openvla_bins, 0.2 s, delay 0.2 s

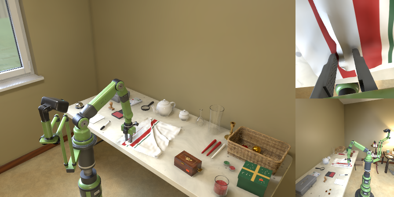R -146 330 1887, -1 90 44, 81 27 -52, 32. Camera 1153, 0 -89 -45

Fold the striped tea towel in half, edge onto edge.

130 130 127 128 128 128 26
